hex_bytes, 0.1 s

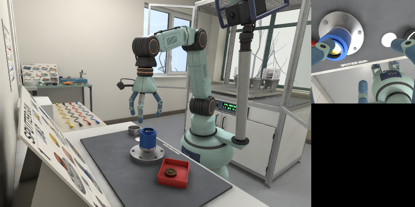R -36 202 668, 0 100 0, 14 0 99, 96, tips 0 -56 147, 48 28 147, -49 28 147. Base. Camera 351, 1 23 97, 100 -5 0

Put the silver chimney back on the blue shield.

88690280F800800800523800800800800800800800800800800800800
